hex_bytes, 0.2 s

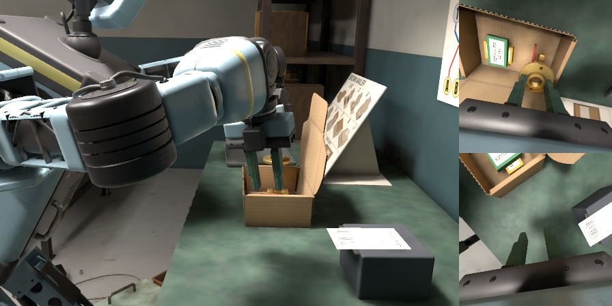R 71 255 752, 18 98 10, 93 -13 -35, 30. L 116 272 1025, 15 99 0, 2 -1 100, 32. Base. Camera 1253, 0 26 97, 100 -1 0

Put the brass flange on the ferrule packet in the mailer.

800800800800800800B967EE505822800800800FFF800800800
